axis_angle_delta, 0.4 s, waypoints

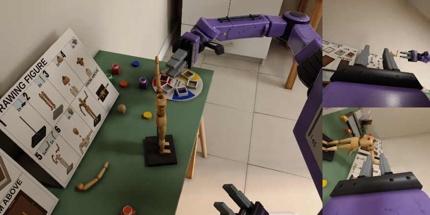R 482 -278 253, 54 83 -8, 1 9 100, 23. L 370 74 153, 64 -33 69, -52 -85 8, 40. Base. Camera 527 435 807, -2 -71 -71, -100 2 0

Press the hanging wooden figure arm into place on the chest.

right position: -1.6 -2.4 1.7; rotation: -0.43 0.53 0.73 0.2
left position: 0.0 0.0 0.0; rotation: -0.73 0.56 0.40 0.1
